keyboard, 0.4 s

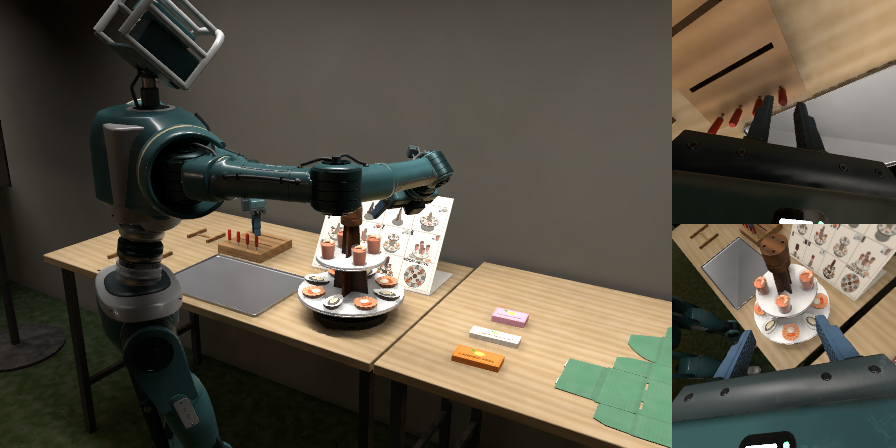R 133 434 1376, -33 65 69, 90 0 43, 75. L -264 688 1957, 0 100 0, 32 0 -95, 27. Base. Camera 1543, 0 32 95, 100 0 0

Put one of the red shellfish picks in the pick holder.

L> a2 f23 w1
